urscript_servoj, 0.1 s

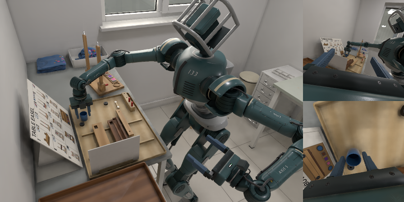R joints 76 34 -82 65 -101 86 -57, 578 -246 38, 0 0 -100, -100 3 0, 52. L joints 88 114 -100 108 8 78 -104, 302 380 302, 34 -93 14, -94 -35 0, 110. Torso joints 359. Base. Camera 705 732 876, -39 -69 -61, -89 45 6
servoj([1.3320, 0.5859, -1.4289, 1.1371, -1.7545, 1.4984, -0.9949]) # right
rq_move(134) # right
servoj([1.5275, 1.9947, -1.7371, 1.8764, 0.1406, 1.3659, -1.8087]) # left
rq_move(0) # left
set_torso([0.359])
set_base([0.000, 0.000, 0.0000])

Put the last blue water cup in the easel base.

rq_move(143) # right
